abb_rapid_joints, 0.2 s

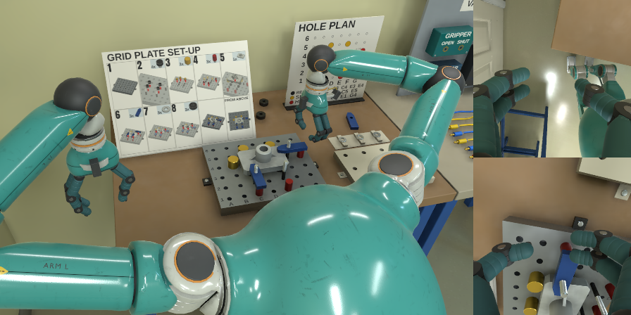R joints 109 93 -68 118 -74 93 52, 437 -301 79, -1 0 -100, -100 1 1, 39, tips 0 -29 129, 12 27 131, -12 27 131. L joints 136 104 -73 128 -56 105 -38, 339 299 187, 0 0 -100, -10 -99 0, 54, tips 0 36 145, 12 -34 146, -12 -35 146. Torso joints 380. Base. Camera -269 360 787, 65 -39 -65, -49 -87 3
T_ROB_R: MoveAbsJ [109.4,93.2,-68.2,117.8,-73.7,93.2,52.0], vmax, fine, tool0;
T_ROB_R: g_MoveTo 38.7;
T_ROB_R: Set_thumb [0.0,-28.9,129.2];
T_ROB_R: Set_index [11.5,27.2,130.9];
T_ROB_R: Set_middle [-11.5,26.6,130.7];
T_ROB_L: MoveAbsJ [136.0,104.2,-73.5,127.9,-55.7,104.5,-37.5], vmax, fine, tool0;
T_ROB_L: g_MoveTo 53.6;
T_ROB_L: Set_thumb [0.0,36.2,145.4];
T_ROB_L: Set_index [11.5,-34.1,146.2];
T_ROB_L: Set_middle [-11.5,-35.0,146.4];
Set_torso [379.7];
Set_base [0.0,0.0,0.0];

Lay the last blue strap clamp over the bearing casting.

T_ROB_R: MoveAbsJ [106.3,97.1,-67.5,112.5,-74.9,93.2,30.2], vmax, fine, tool0;
T_ROB_R: g_MoveTo 38.0;
T_ROB_R: Set_thumb [0.0,-28.3,129.3];
T_ROB_R: Set_index [11.5,27.5,130.8];
T_ROB_R: Set_middle [-11.5,26.7,130.5];
T_ROB_L: g_MoveTo 53.9;
T_ROB_L: Set_thumb [0.0,36.8,145.3];
T_ROB_L: Set_index [11.5,-34.4,146.2];
T_ROB_L: Set_middle [-11.5,-35.6,146.4];
Set_base [-0.1,0.0,0.0];
